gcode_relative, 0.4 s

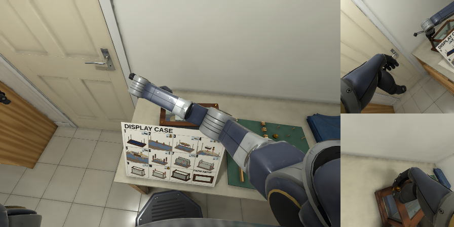R 573 -41 969, 1 0 -100, 55 -83 0, 10, tips 15 34 123, 24 56 124, 6 61 124, -10 40 63, -21 40 57. L 376 412 1259, 18 -11 -98, -85 49 -21, 66, tips 15 -6 125, 21 -87 125, 4 -87 125, -12 -88 122, -27 -89 109. Base. Head -9 56. Camera 100 -8 1577, 55 -8 -83, -15 -99 0

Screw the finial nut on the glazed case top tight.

T1 G91 G1 X1.5 Y-0.3 Z-0.5 A0.2 B0.3 C-26.8 S0.0
T1 M100 (thumb) 0.0 4.0 -1.0
T1 M100 (index) -1.1 -3.0 -1.4
T1 M100 (middle) 0.5 -2.0 -1.2
T1 M100 (ring) -0.9 -0.1 -1.4
T1 M100 (little) -0.2 -0.4 -1.4
T2 G91 G1 X0.4 Y-0.1 Z-0.1
